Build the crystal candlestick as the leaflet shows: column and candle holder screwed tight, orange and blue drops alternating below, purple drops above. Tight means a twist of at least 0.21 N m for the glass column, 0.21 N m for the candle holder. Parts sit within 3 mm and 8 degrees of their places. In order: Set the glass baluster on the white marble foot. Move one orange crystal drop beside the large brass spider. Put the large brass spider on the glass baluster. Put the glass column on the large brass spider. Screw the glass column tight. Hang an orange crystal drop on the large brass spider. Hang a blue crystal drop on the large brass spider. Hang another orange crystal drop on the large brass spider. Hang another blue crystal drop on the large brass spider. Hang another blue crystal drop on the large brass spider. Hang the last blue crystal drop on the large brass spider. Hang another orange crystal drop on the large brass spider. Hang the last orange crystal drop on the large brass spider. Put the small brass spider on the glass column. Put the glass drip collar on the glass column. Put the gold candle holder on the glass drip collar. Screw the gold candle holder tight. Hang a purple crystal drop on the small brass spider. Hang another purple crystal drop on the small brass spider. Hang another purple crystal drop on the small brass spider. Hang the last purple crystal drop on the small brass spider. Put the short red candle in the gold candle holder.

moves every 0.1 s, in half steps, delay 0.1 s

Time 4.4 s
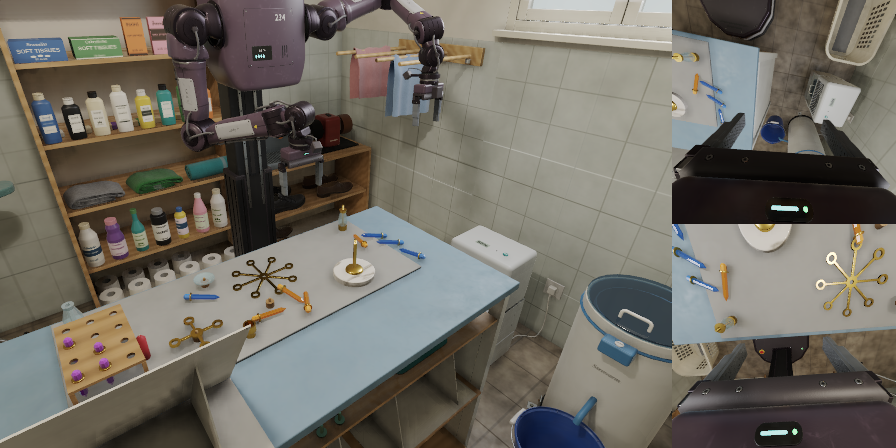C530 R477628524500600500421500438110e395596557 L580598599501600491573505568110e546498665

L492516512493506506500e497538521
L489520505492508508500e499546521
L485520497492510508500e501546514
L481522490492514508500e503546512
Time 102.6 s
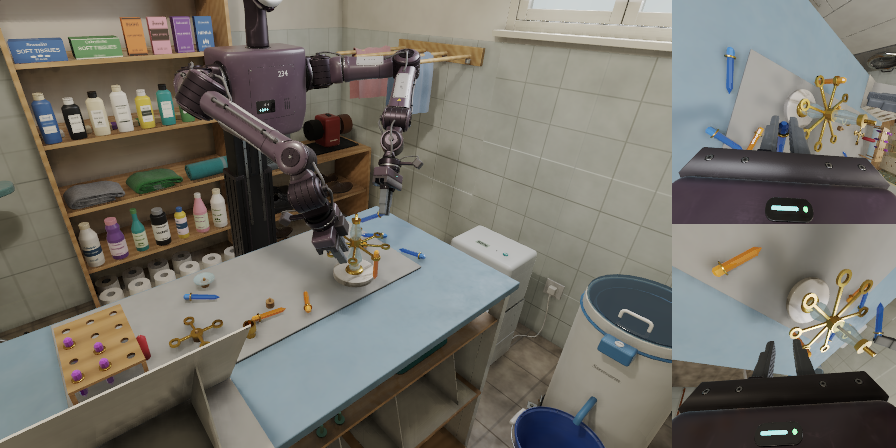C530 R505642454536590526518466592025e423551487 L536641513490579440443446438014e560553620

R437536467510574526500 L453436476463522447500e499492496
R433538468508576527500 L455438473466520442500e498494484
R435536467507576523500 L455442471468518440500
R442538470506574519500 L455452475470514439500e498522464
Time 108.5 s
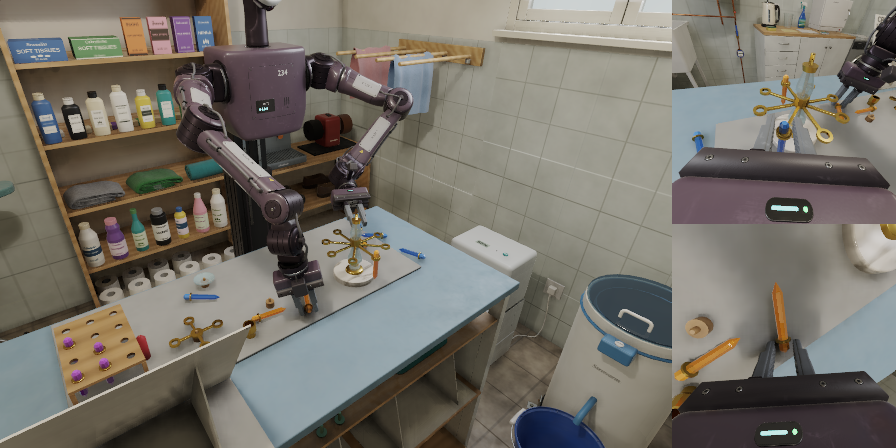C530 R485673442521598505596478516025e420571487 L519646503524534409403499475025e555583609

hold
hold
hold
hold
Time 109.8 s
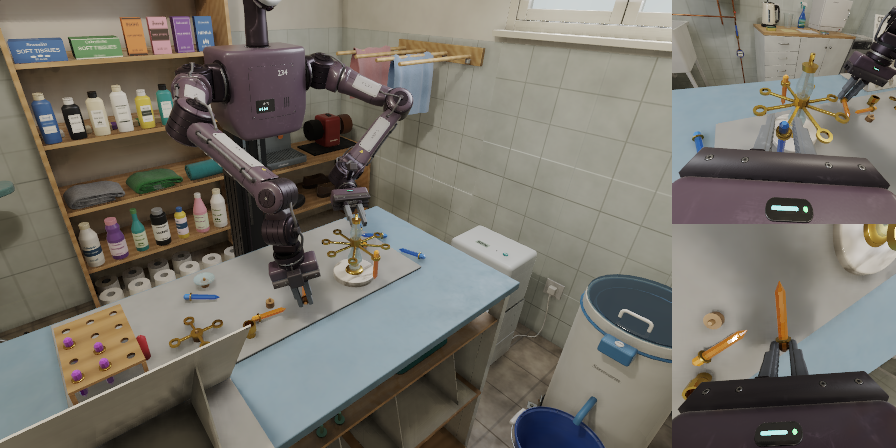C530 R483666442522597505596477516014e415566485 L519646503524534409403499475025e555583609

hold
hold
R501492512497496497500 L496488511
R505480523493490489500 L494476520502500502500
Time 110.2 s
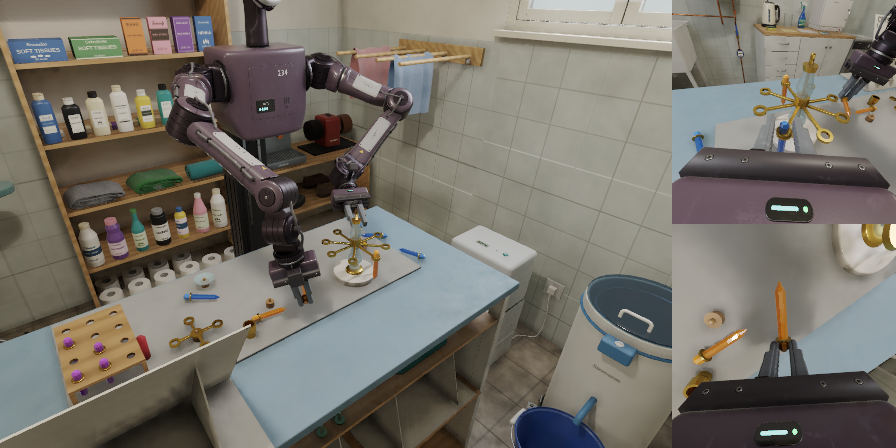C530 R484666442522597505596477516014e415566485 L519645503524534409403499475025e555583609

R511464541489482480500 L500460527508498508500
R519452555483476471500 L510450526514498517500
R521444555481476469500 L526468515517500523500
R519444549481478471500 L542496503522498526500e512454534
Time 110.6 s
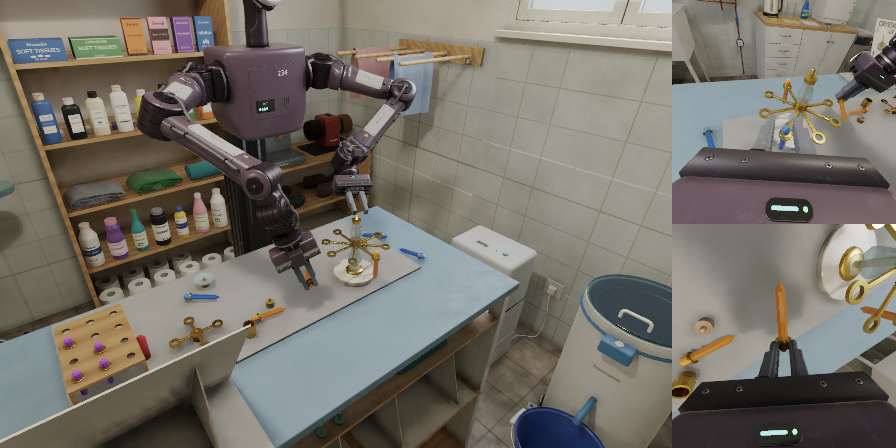C530 R487658451538593498588465533014e400562482 L520637508521542412404492474025e558577618

R520446545482480473500 L551512499527496529500e507460513
R523440554477476470500e438486506 L569526495532492532500
R527422574469472462500 L587542495539490538500
R528414586462472457500 L597546501546486541500
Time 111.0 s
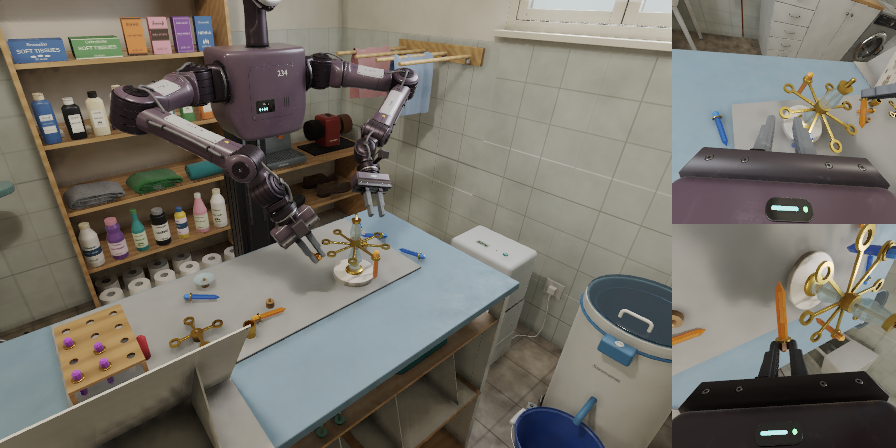C530 R492644462558581491570455555014e385559483 L534641506512564424409477466025e560569623

R528410588456472459500 L598542507550484540500
R523416585457476463500 L590538506547482536500
R519428576460482466500 L579536503544482531500e483478405
R515438568462484468500 L572534500541484526500e472480394
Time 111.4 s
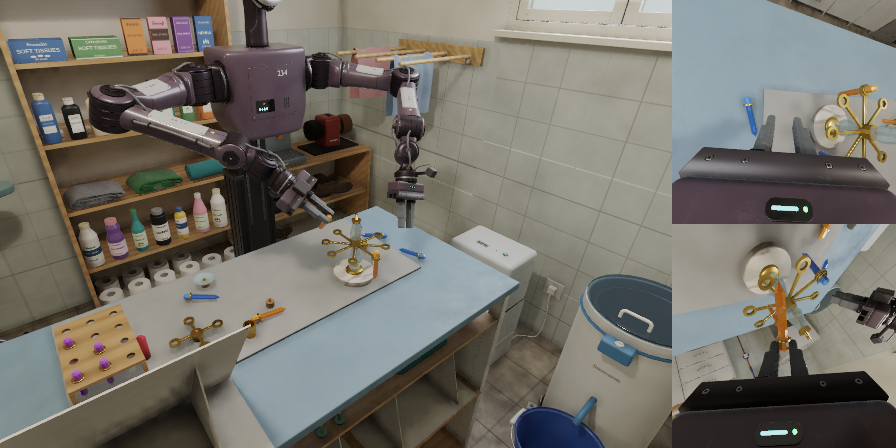C530 R499625481581556482545461581014e371560487 L555651506497588453423468445025e559566613

R514456562460488470500 L560532501535486519500e464494395
R513476557461490472500 L544536506530488516500e455514401
R512490553461492474500e535538490 L536532506525488513500e445522402
R510510545459494474500e553554490 L524528505520490508500
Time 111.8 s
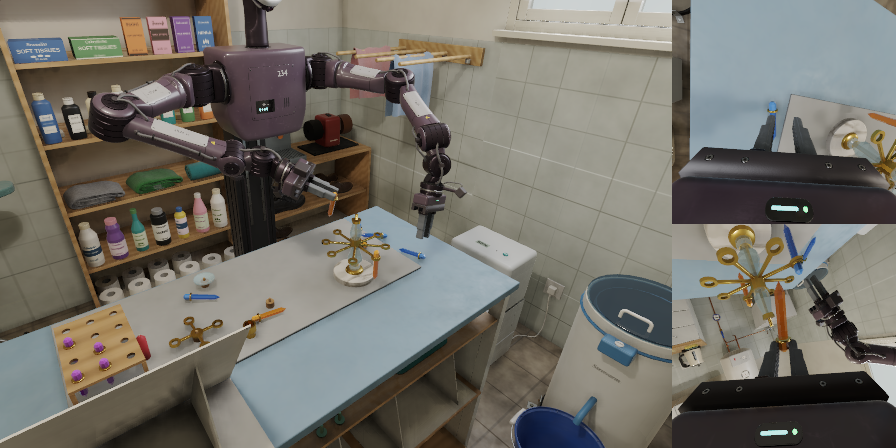C530 R502617494592531476531480593014e369565488 L567658506487596476434474430025e552564592

R506528538461496474500e560566493 L513520503513494503500
R501536524471500480500 L507512503
R499530513481500488500 L501506504
R500520508490500494500 L499502506500500500500
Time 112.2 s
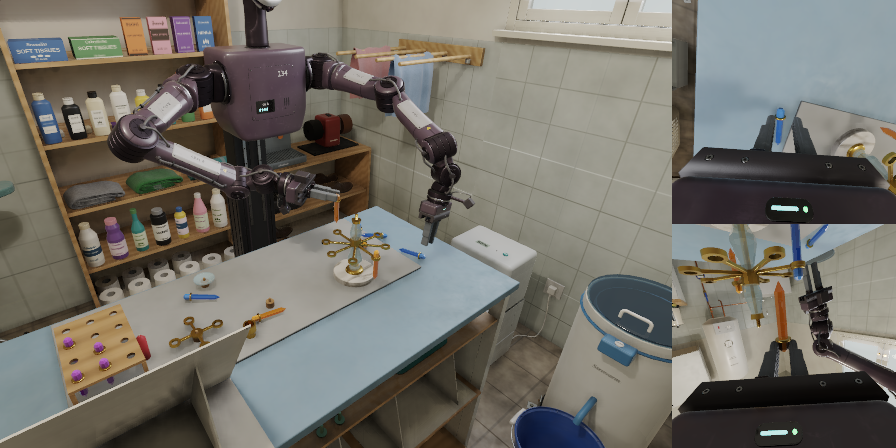C530 R503622500596510473528499596014e379577486 L570663505485598484437478425025e543568579

R501512506
hold
hold
hold
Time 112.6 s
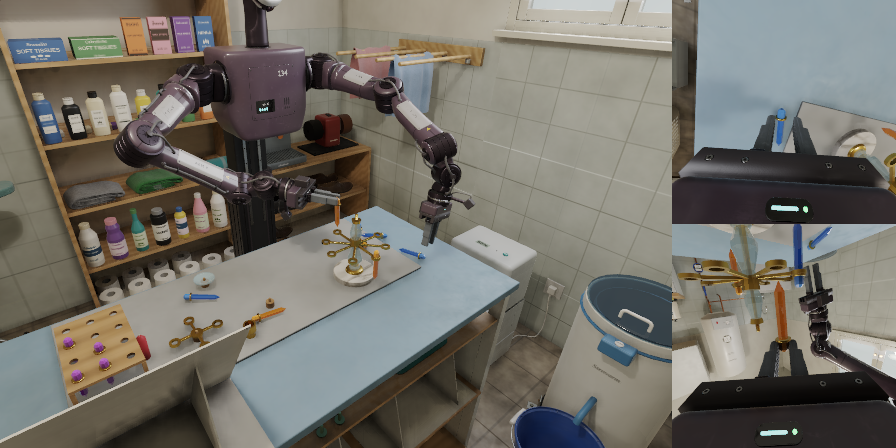C530 R504624500596507472528501596014e382580487 L570663506485598484437478425025e542569578

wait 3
L495496507
hold
L495498507
hold
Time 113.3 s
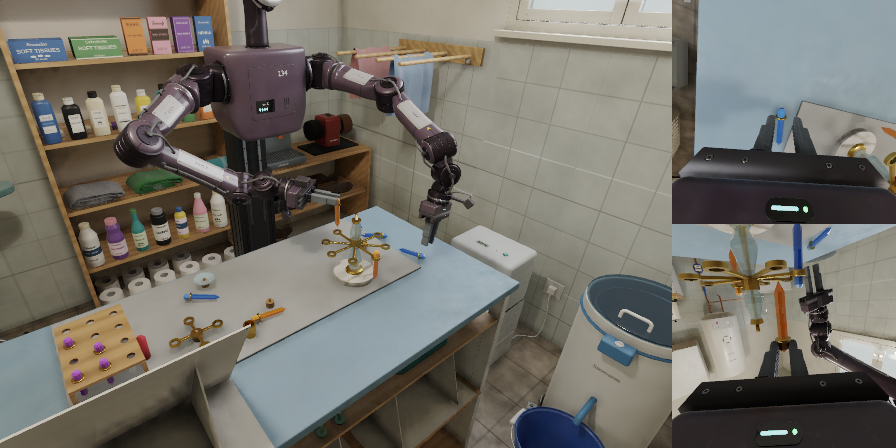C530 R504624500596508472528501596014e382580487 L570663506485597484437478425025e543569579

hold
R498508502
R498518502e501518506
R498526502e500528510
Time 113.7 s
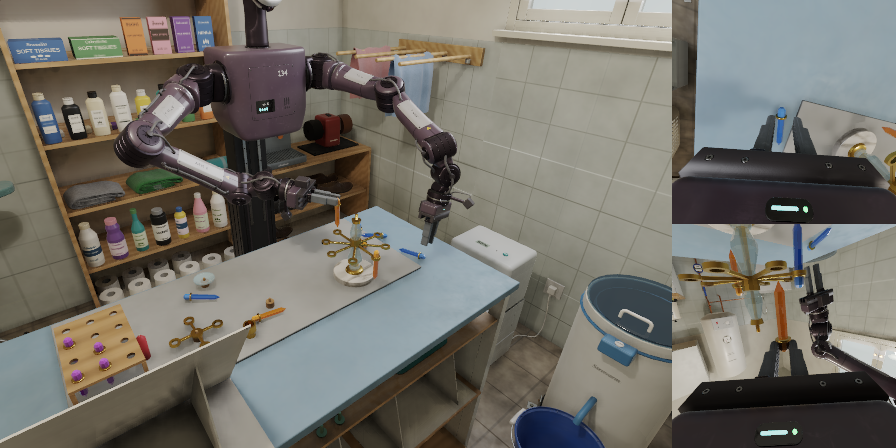C530 R504625500596508472528501596014e382581487 L570663506485597484437478425025e543568579

R498530500
R500536502
R500544502
R500552500498500500500
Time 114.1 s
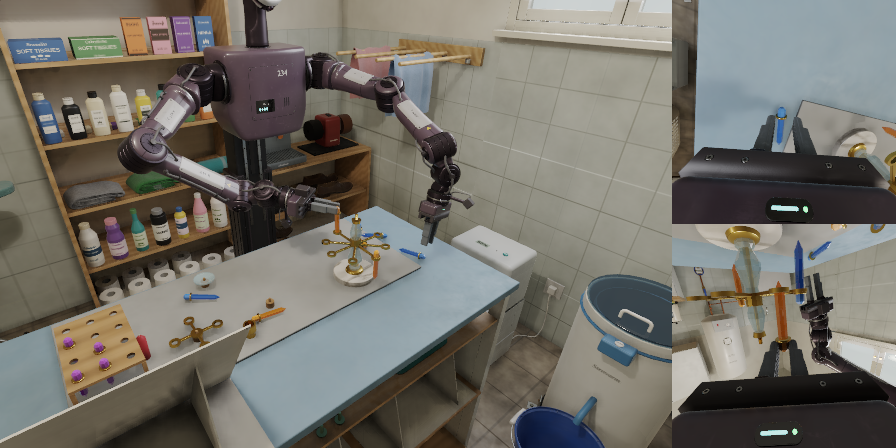C530 R504632500596507472528501596014e383586489 L570663506485598484437478425025e543568579

R500552502
R500542502
R498526502
R499514504
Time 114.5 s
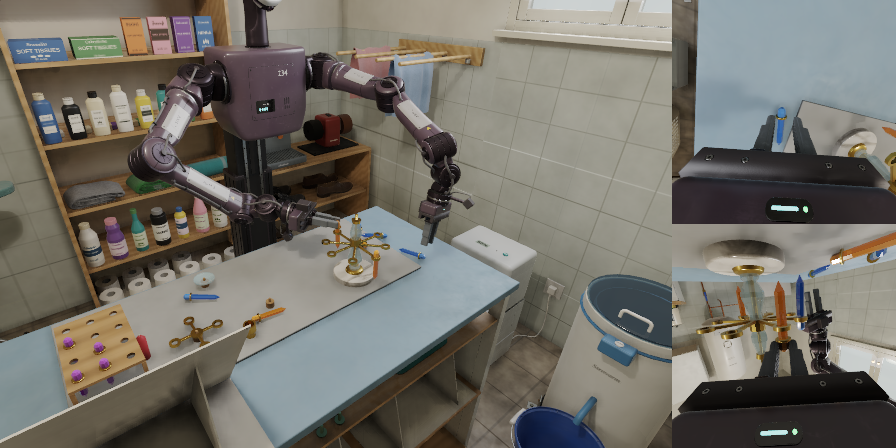C530 R504643500596507472527502596014e386592491 L570663506485598484437478425025e543568579

R499508504500500500515
R498504502500500500511
hold
hold
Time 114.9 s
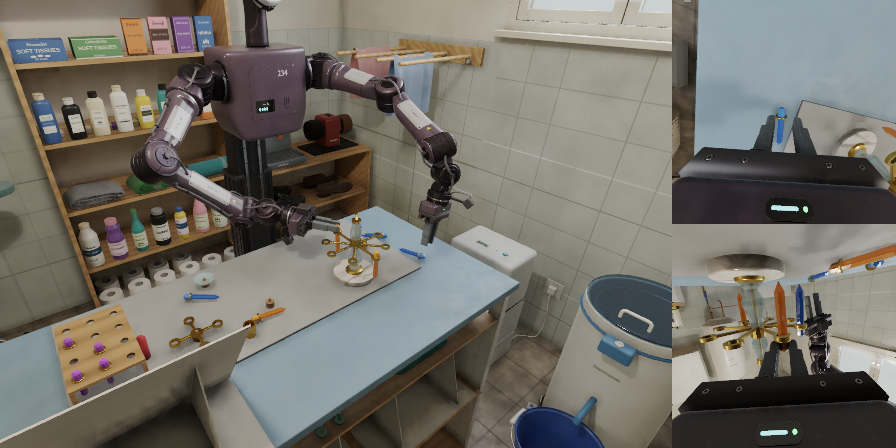C530 R504646500596507472527502596014e387594491 L570663506485598484437478425025e543568579

hold
hold
hold
hold
L497508503
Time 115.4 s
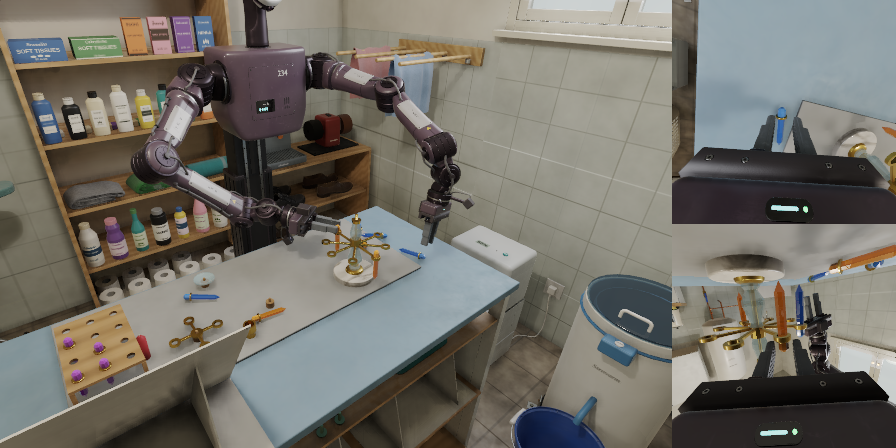C530 R504646500596507473527502596025e387594491 L570663506485598484437478425025e543568579

L497520503
L492534500
L489542496
L491538496
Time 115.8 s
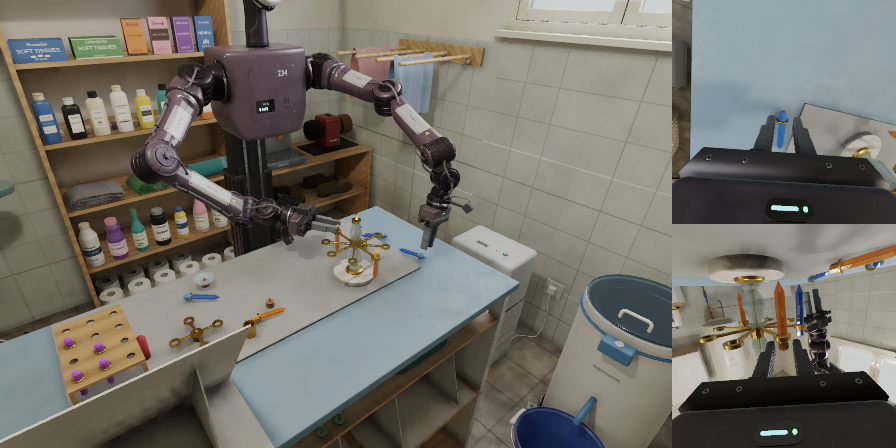C530 R504646500596507473527502596025e387594491 L569668506485597484437478425025e541572577

L494526499
L495516503
L495508505
hold
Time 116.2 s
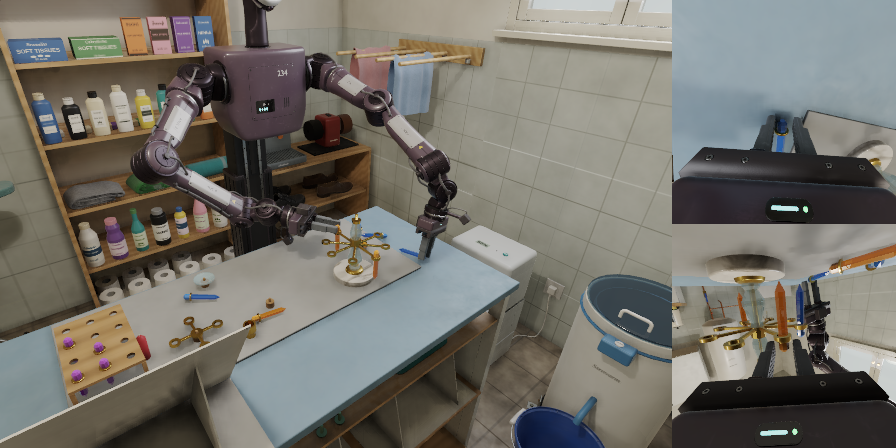C530 R504646500596507472527502596025e387594491 L569675504485598484437478425025e534578572

hold
L497498507500500500482
hold
hold
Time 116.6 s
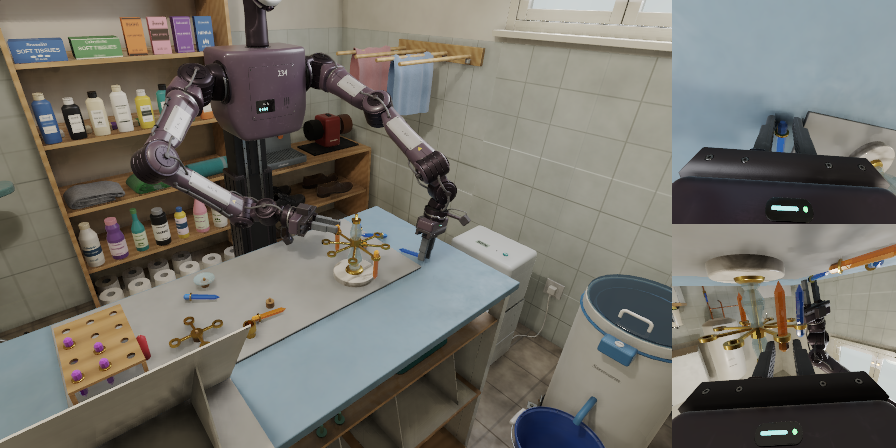C530 R504646500596507472527502596025e387594491 L569675504485597484437478426025e534578572

hold
L495496507
hold
L495494507
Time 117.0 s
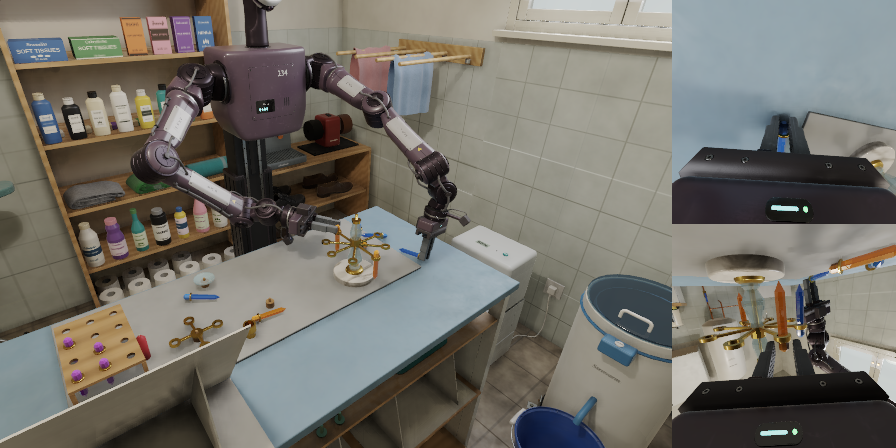C530 R504646500596507473527502596025e387594491 L569675504485598484437478426014e534578572

L495484507
L498472509
L500466510
L500466510
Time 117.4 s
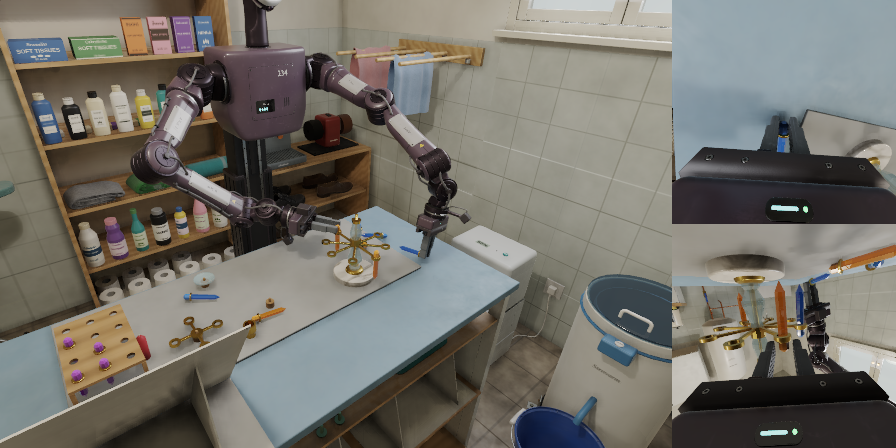C530 R504646500596507473527502596025e387594491 L569673504485598484437478426014e536576573

L498474509
L496484509
L495492507
hold
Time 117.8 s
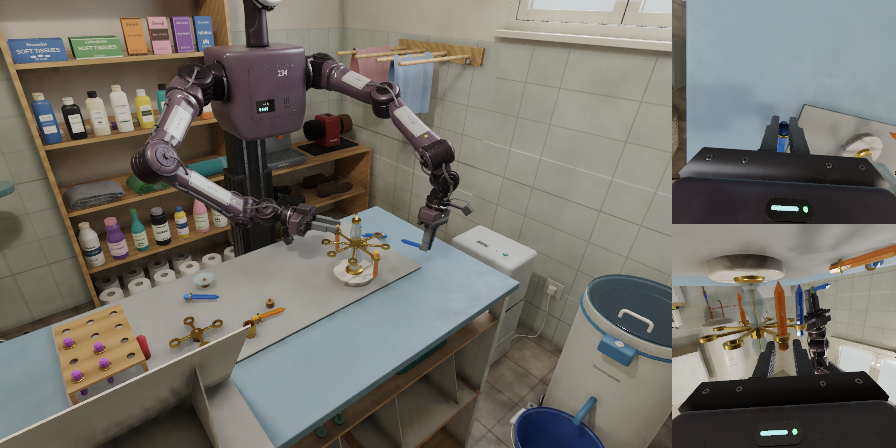C530 R504646500596507473527502596025e387594491 L569667505485598484437478426014e540572576

hold
hold
R490490502 L492492502496504501500
R480482502500500502500 L485484497491512504500
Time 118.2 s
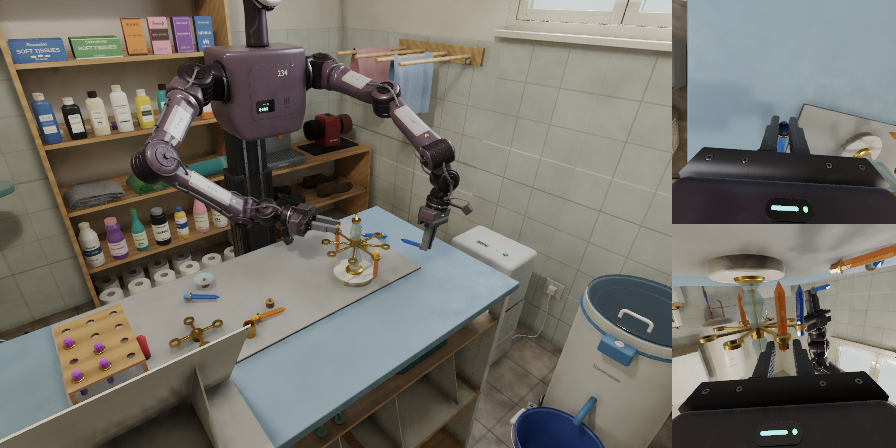C530 R504646500596507473527502596025e387594491 L569667505485597484437478426014e540572576

R468474503502500510500 L475470491481522508500
R460470503503500522500 L466460485474532510500
R457474493506498538500e428424492 L461450480464542512500
R457484483509496549500e420416500 L458440477456546512500
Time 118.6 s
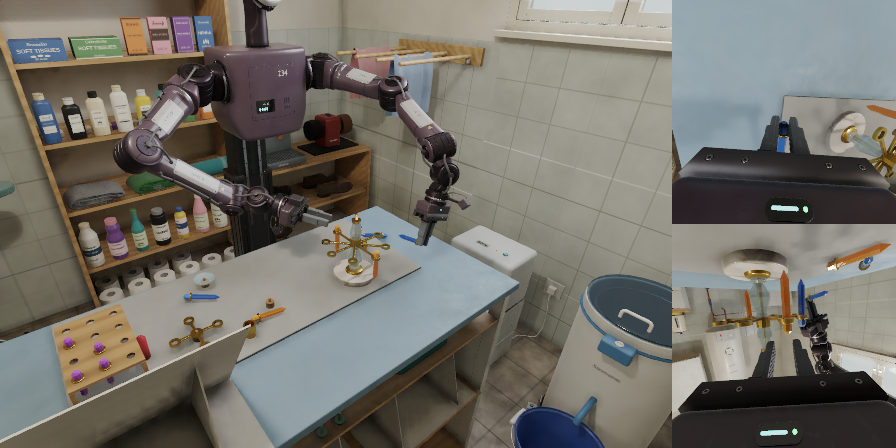C530 R496640500594520473527503596025e379586490 L564660502474593473425463445014e546569583

R450496477508496556500e432420507 L459436474453546509500
R439508475508496556500e447428510 L459436472450544507500
R429516467508496556500 L458434470448542506500
R421520458509496557500 L457436471446540504500
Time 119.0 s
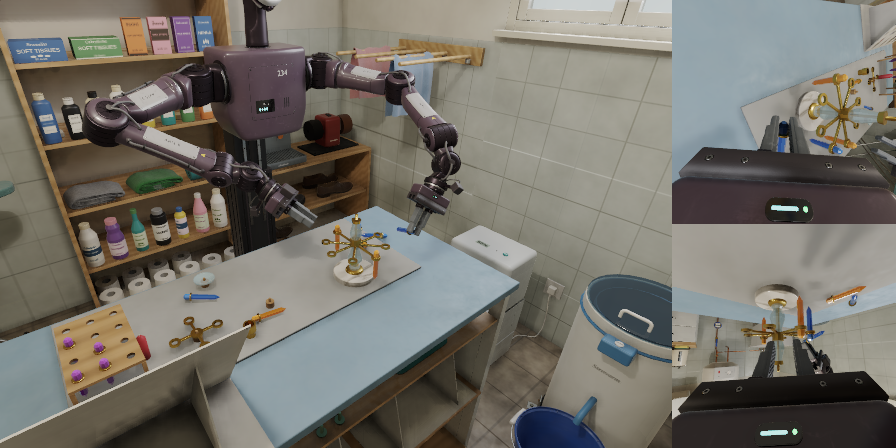C530 R484641495579557478523506597025e363569491 L555647495455576454417445490014e553566593

R414520454509494559500 L457436471443536501500
R405520450509494559500 L457436471440534499500
R396520448509494559500 L457434471438530498500
R389518445511492557500e522476489 L457436473436526496500
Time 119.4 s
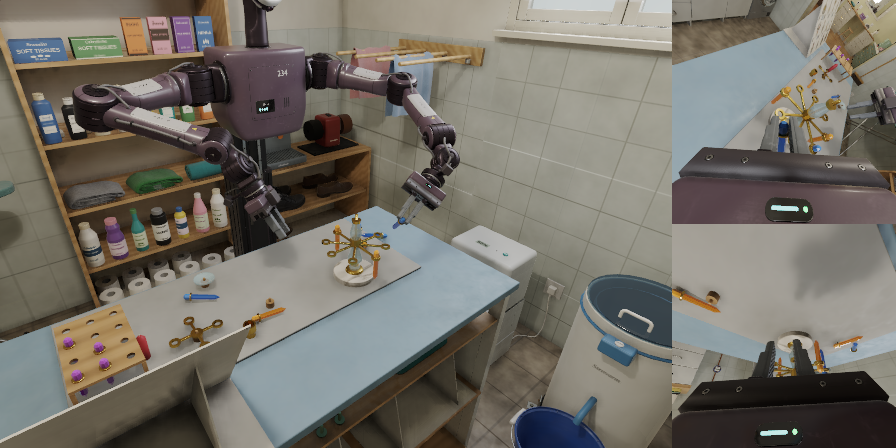C530 R464645485548587486515507599025e359561493 L545632488440552440421452537014e556568600

R387516444510490551500e516480490 L460442476435522494500
R387516444508488543500e509486496 L461452480437518492500
R382514443508488535500e500492502 L467474483443512492500
R382510439506490527500 L477496487452508495500
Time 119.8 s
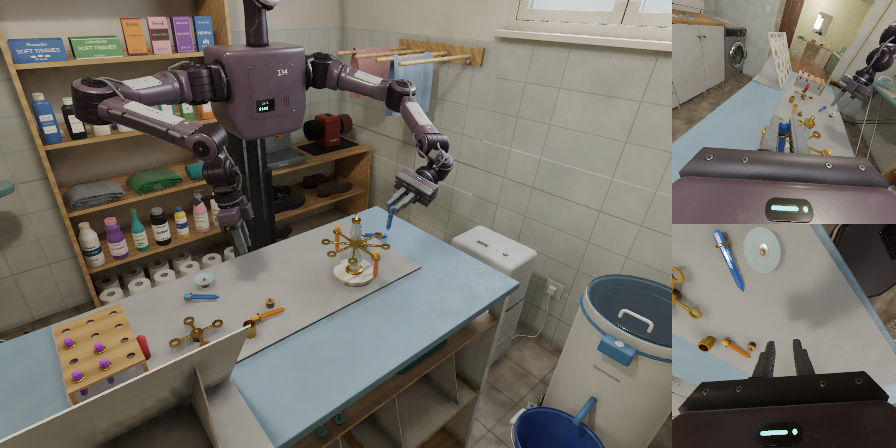C530 R438649473516599495505504600025e359557492 L536621483431523431428482567014e556575603

R387512437505490521500 L486506493465504498500
R396518437504488516500 L493512497477502499500
R410526447502488510500 L496512501487500499500
R425534458499490504500 L499508504
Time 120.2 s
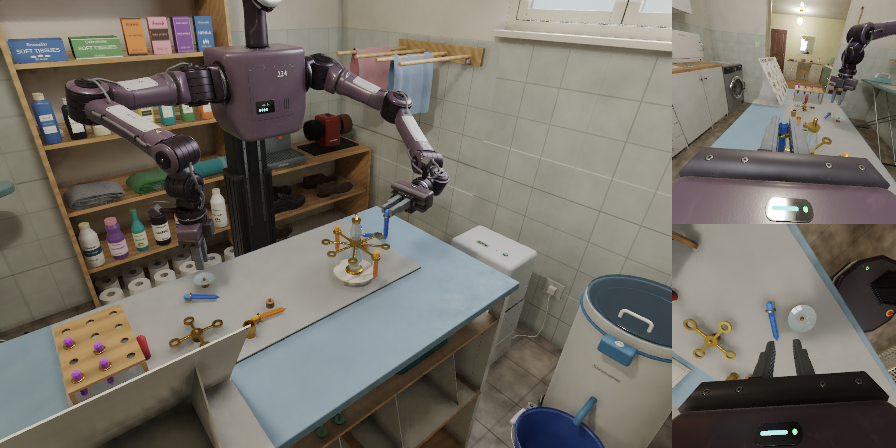C530 R414652459502600500496500600025e354558496 L534623481429508430430500571014e553584602

R451532474498494502500 L501502506500500500500
R473528490
R489520498498498500500
R496512501
